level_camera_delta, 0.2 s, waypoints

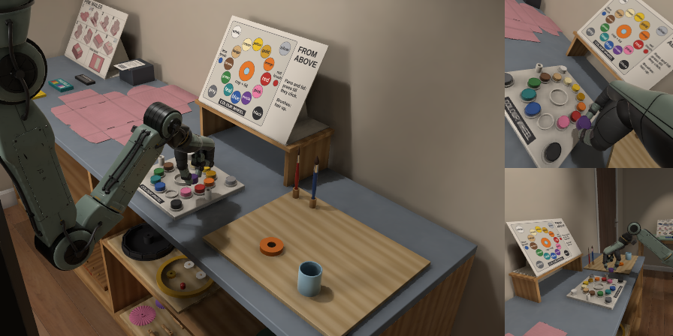R -147 732 1184, 3 100 3, 49 -4 87, 12, tips 20 34 148, 21 77 150, 8 54 76, -13 52 68. Base. Camera 831, 1 51 86, 100 -2 0

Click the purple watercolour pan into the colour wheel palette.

R452511521501497501488t502515496i502486496m500500500r500500500 B500500500
